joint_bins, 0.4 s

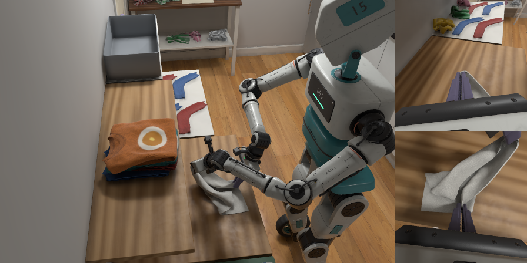R joints 60 14 -92 99 -139 84 88, 430 5 794, 32 1 -95, 2 -100 -1, 5. L joints 58 16 -68 68 76 -47 -27, 600 -69 870, 28 -65 -71, -92 -40 0, 4. Torso joints 401. Base. Camera 751 1005 2006, -11 -74 -66, -99 15 0

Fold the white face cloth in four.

138 162 123 166 128 115 96 8 130 133 130 133 129 125 130 2 128 128 128 128
